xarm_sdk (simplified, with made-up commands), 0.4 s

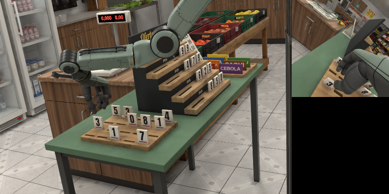R 657 16 890, -1 -3 -100, -24 -97 3, 28, tips 19 33 149, 31 80 150, 8 80 149, -13 48 80. Base. Camera 19 1319 1391, 30 -90 -32, -95 -27 -13
arm.set_servo_cartesian([657.2, 15.9, 890.3, 178.1, 0.2, -13.7])
arm.set_gripper_position(208)
arm.move_thumb(19.2, 32.6, 148.5)
arm.move_index(31.1, 79.8, 150.2)
arm.move_middle(7.9, 80.0, 149.4)
arm.move_ring(-13.5, 48.0, 79.6)
base.move(0.0, 0.0, 0.0)

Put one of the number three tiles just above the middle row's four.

arm.set_servo_cartesian([661.1, 22.7, 873.3, 178.5, 0.1, -16.0])
arm.set_gripper_position(210)
arm.move_thumb(19.3, 32.1, 148.6)
arm.move_index(31.1, 79.9, 150.2)
arm.move_ring(-13.5, 48.5, 79.4)
base.move(0.0, 0.1, 0.0)
